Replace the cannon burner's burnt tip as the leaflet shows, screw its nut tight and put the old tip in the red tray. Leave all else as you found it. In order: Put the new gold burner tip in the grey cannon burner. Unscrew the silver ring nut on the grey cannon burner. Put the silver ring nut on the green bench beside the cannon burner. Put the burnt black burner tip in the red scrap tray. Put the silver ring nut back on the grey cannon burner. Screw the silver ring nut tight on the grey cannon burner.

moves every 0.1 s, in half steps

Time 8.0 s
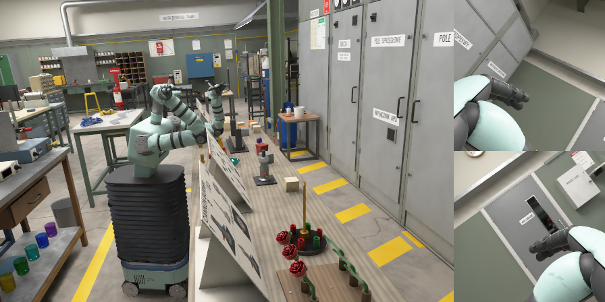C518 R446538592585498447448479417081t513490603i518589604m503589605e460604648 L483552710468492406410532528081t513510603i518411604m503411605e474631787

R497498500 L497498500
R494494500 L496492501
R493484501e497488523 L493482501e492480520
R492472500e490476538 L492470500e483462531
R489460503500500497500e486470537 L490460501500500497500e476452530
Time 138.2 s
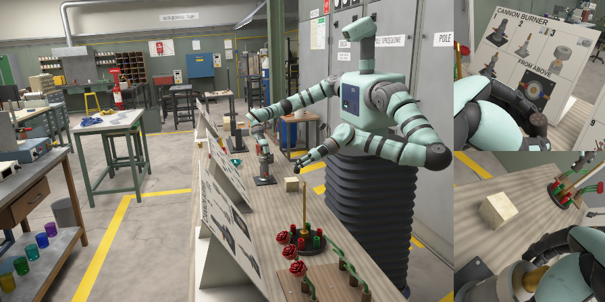C518 R537628614499600501529501404050t513508605i520570605m505570605e575584691 L561609534428558539547500588012t512474604i519450605m504450605e664598498

R501494501499408499500t500505500i500495500m500495500
R504496501500430500500t500504500i500495500m500495500
R506496503501460499500t500499500i500495500m500495500
R504496501501486499500t500499500i500495500m500495500
Rt500501500i500499500m500499500
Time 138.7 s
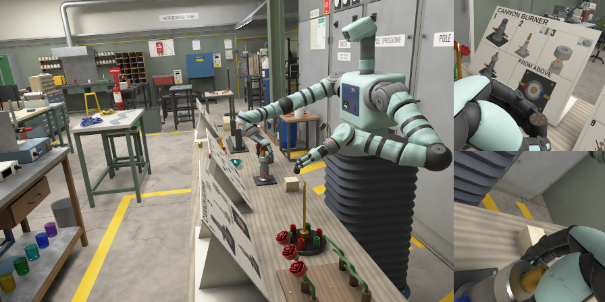C518 R536628614500600499573500432043t513509605i520564606m505564606e573579674 L561609534428558539547500588012t512474604i519450605m504450605e664598498

R503496503500504500500t500511499i500497499m500497499
R503498503500526500500t501521497i499493499m500493498
R503498503500556500500t501526495i499490498m500490497
R503496503500582500500t502525495i499490498m500490497
R504498501500600500500t503525495i499488498m500488497
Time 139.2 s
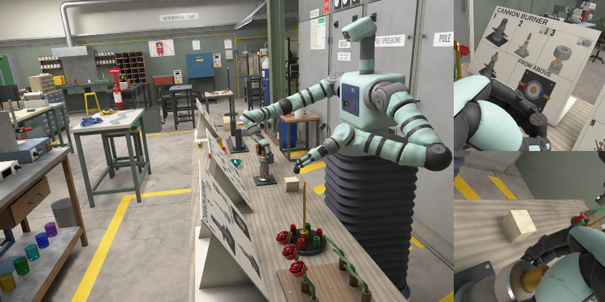C518 R536628614500600501542501409039t512511604i520563605m505563605e574583687 L560609534428558539547500588012t512474604i519450605m504450605e664598498

R504498501500606500500
R504498501497608500500
R506498500497608500500m499487496e511504542
R506498500499608499500
R504498499500608500500t507525495
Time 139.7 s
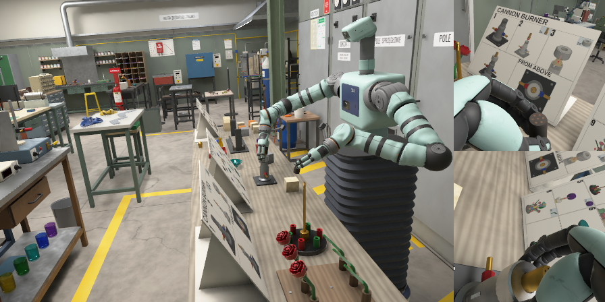C518 R536628614501600500444501417039t510512604i521562606m505564605e578585701 L560609534428558539547500588012t512474604i519450605m504450605e664598498

R504498499500608500500
R504498499500608500500e501530442
R504498499501610501500
R504498499501610501500i498487497
R504498499501606501500
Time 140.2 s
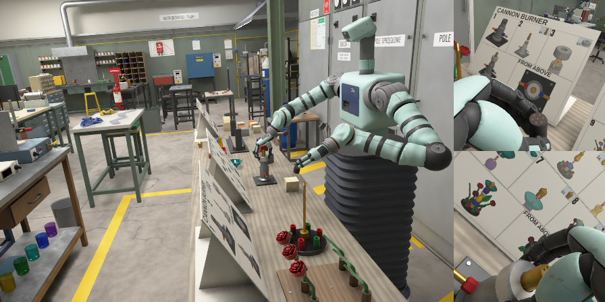C518 R536628614500600499400500507039t512512605i521563606m505564605e578592686 L560609534428558539547500588012t512474604i519450605m504450605e664598498

R506498497503590500500
R504498496503570500500t504518497i498490498m500490497e514512424
R504498496503542500500t501506499i499496499m500496499
Rt500499500i501500500m501500500
R506498497500476500500t500498500i501500500m500501500
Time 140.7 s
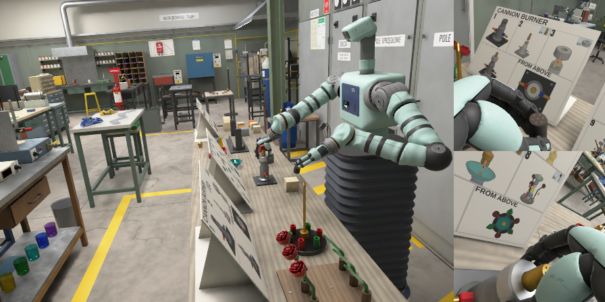C518 R536628614500600500418500557041t511512604i520565606m504566606e581595670 L561609534428558539547500588012t512474604i519450605m504450605e664598498

R504498499500440500500t501497500i500501500
R504498501500414500500t501497500i500501500m500500499
R506496503500398500500t500494500i499506500m500503500
R506496503500392500500t500495500i499507500m501505500
R504496504499390499500t500497500i499505500m501505500
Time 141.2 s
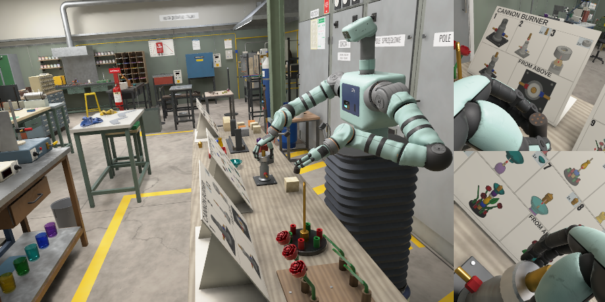C518 R537628613500600501402500480052t512507605i520571606m504571606e578590691 L561609534428558539547500588012t512474604i519450605m504450605e664598498

R501496504499392499500m501502500
R501496504499392499500
R501496504499392499500m500499500
R499496504499392499500
R499496504499392499500
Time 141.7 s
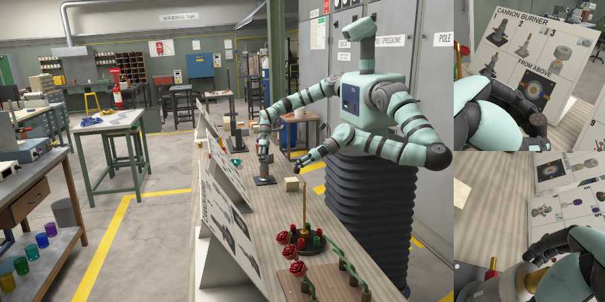C518 R537628614499600502469501405054t512506605i520573606m505573606e577583700 L561609534428558539547500588012t512474604i519450605m504450605e664598498

R500494503497394497500t500503500i500499500m500497500
R501496504497392497500t500505500i500497500m500495500
R503496503499394499500m500495500
R503494500499410499500t500504500i500496500m500495500
R503494500501430499500t500504500i500496500m500495500
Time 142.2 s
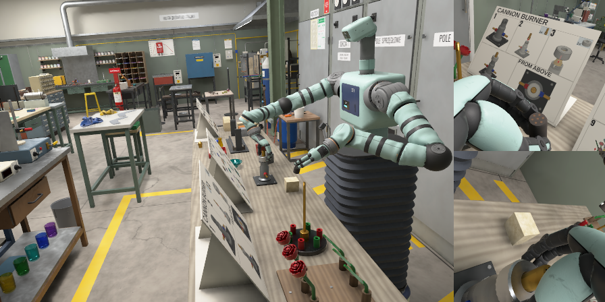C518 R536628614499600499561500420046t512510605i520570606m505567606e573580681 L560609534428558539547500588012t512474604i519450605m504450605e664598498

R504496501501460499500t500499500i500496500m500494500
Ri500495500m500494500
Ri500495500m500499500
R504496504500504500500i500494500
R503496503500528500500i500494500
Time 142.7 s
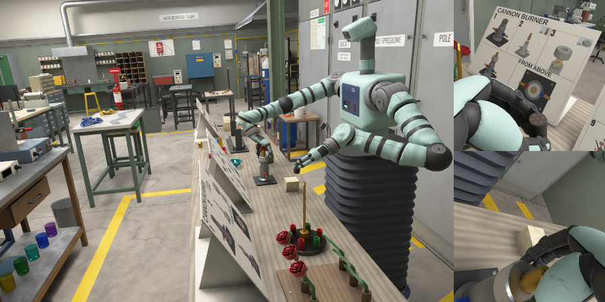C518 R537628614500600499573500431043t512508605i520563606m505564606e572578675 L561609534428558539547500588012t512474604i519450605m504450605e664598498

R501498501500556500500t500505500i500497500m500495499
R503498503500580500500t501515498i499494498m500492497
R501498504500600500500t502524496i499490497m500488496
R501498501500608500500t503525496i499489497m500488496
R504496501497610500500t504523496
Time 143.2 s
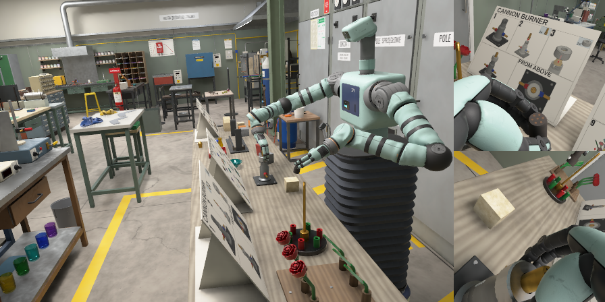C518 R536628614499600502503502400039t511511604i521562605m505563605e575582696 L561609534428558539547500588012t512474604i519450605m504450605e664598498

R504496501497608500500
R504498501497608500500
R506498500497608500500t505522496i498488497m499487496
R506496500497610500500
R506498500500610500500
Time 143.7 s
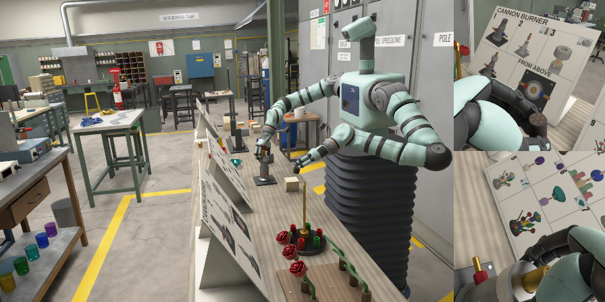C518 R536628614501600500415500447039t510512604i520562605m505564605e576583698 L560609534428558539547500588012t512474604i519450605m504450605e664598498

R504498499500610500500t507521496m500486496
R504498499500610500500
R506496500501606501500
R506496497501590501500
R506498497501570501500 Lt501486496m500509495
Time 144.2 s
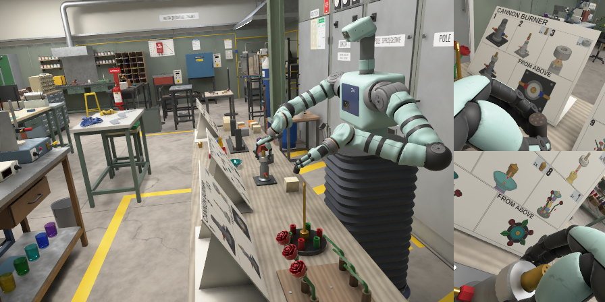C518 R535628614500600499409501541039t513512604i520563605m505564605e576588678 L560609534428558539547500588012t512474604i519450605m504450605e664598498

R506496497501540501500
hold
hold
hold
R503496500
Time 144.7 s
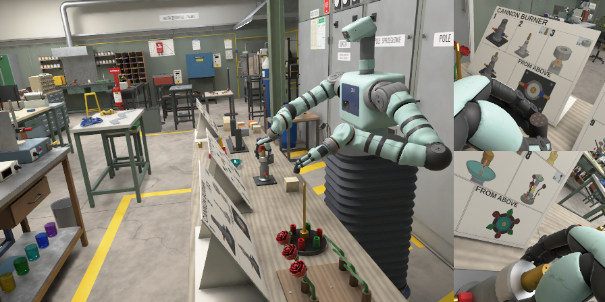C518 R535628614499600500417500556039t513512604i520563605m505564605e577588673 L560609534428558539547500588012t512475605i519451605m505451604e664598498

hold
hold
hold
R506496497500504500500t501513499i499492499m500492498
R506496494500500500500t500502500i500499500m500499500
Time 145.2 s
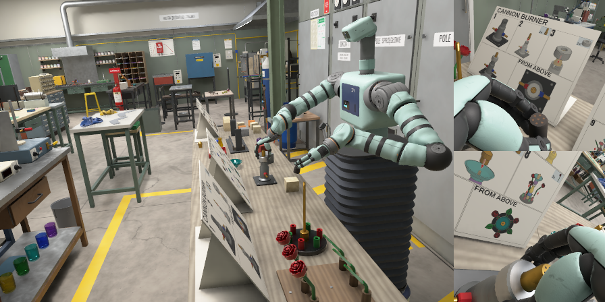C518 R535628614499600500418500557040t513512604i520564605m505564606e577588673 L560609534428558539547500588012t512475605i519451605m505451604e664598498

R506496494500472500500t500499500i500501500m500501500
R507498496500442500500t501498500i500501500m500501500
R507498499499416499500t501497500i500501500m500500499
R506498500499398499500t500497500i500501500m500500499
R504496501499392501500t500494500i500507500m501505500 Lm500508496
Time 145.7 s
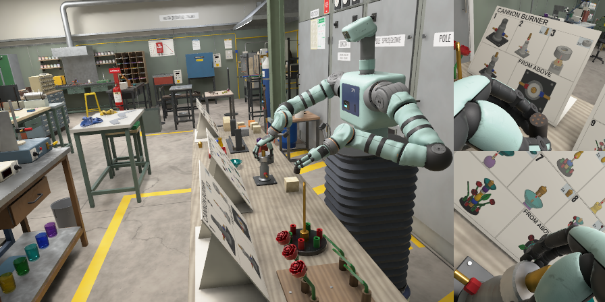C518 R536629613500600500401500490046t513509605i520567606m504569605e576588687 L561609534428558539547500588012t512475605i519451605m505451604e664598498

R504496504499392501500t500496500m501506500
R503496506499392499500t499498500i500505500m501504500
R503496506499390499500i500501500
R501496504499392499500m500499500
R499496504499392499500
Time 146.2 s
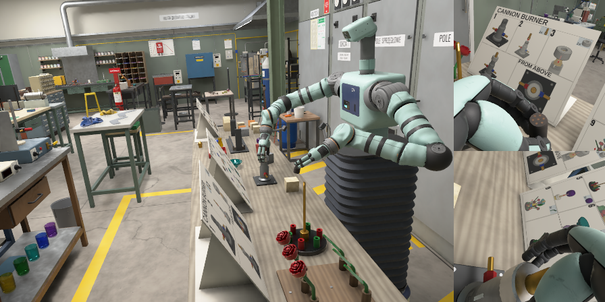C518 R537629614499600502459501409054t513506605i520573606m505573606e576581701 L561609534428558539547500588012t512475605i519451605m505451604e664598498

R499496504499392499500
R501496504497392497500t500503500i500498500m500497500
R503494503497392497500t500505500i500496500m500495500
R501494501499394499500m500495500
R501494501499410499500t500505500i500496500m500495500
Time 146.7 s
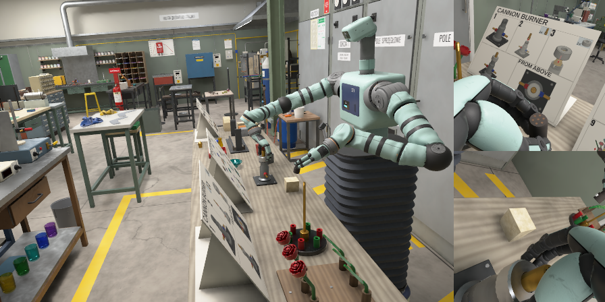C518 R536628614499600500555500416046t513509605i520569606m505568606e573580686 L560609534428558539547500588012t512475605i519451605m505451604e664598498

R504496501500430500500t500504500i500496500m500495500
R504496501500460500500t500499500i500495500m500494500
Ri500495500m500494500
Ri500494500m500500499
R504496504503504500500i500494500
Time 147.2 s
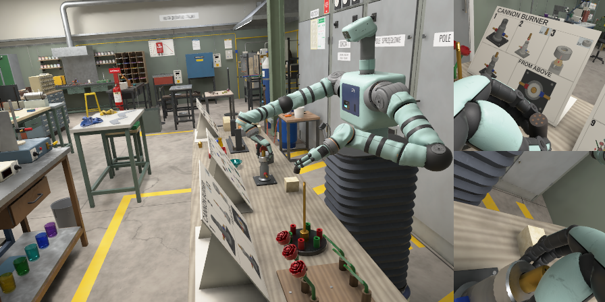C518 R537628614500600499573500432043t513508605i521563606m505564606e572578675 L561609534428558539547500588012t512475605i519451605m505451604e664598498

R503496503503528500500t500505500i499498500m500496499
R501496501500556500500t501515498i499494498m500491498
R503498503499582499500t502523496i498490497m500488497 Lt502485495m500507497
R501498504499600499500t502525495i499488497m500488496
R503498503499608501500t503525495i499487497m500487496
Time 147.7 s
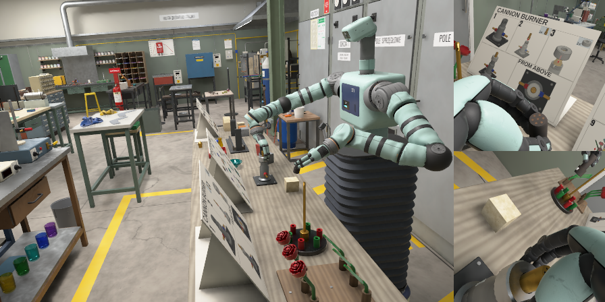C518 R536628614500600501513501401039t512511604i521562605m505563605e574581692 L560609534428558539547500588012t512475604i519451605m505451605e664598498

R504498501499608501500
R504498501497608500500i498487497m499486496
R507498501499608499500t505524495
R506498500499608499500
R506498500497608500500
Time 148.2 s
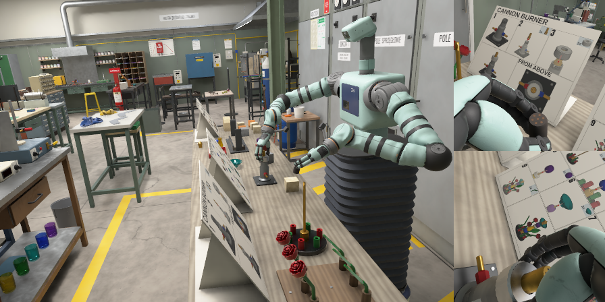C518 R536628614501600501422501438039t511511604i521562605m505563605e575578701 L560609534428558539547500588012t512475604i519451605m505450605e664598498

R506498500499610501500t507523495
R506498500500610500500
R507498499500610500500
R506498497501606501500
R506498497501590501500
